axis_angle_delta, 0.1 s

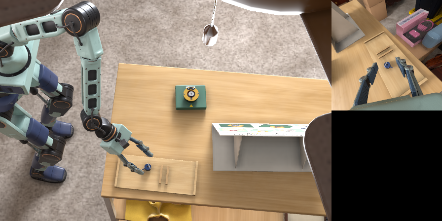R 542 -299 887, 63 -24 -74, -35 -94 0, 64. Camera 655 -930 2807, -2 40 -92, 100 9 1

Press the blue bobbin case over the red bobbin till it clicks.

position: 0.6 0.1 -0.8; gripper: 3.3
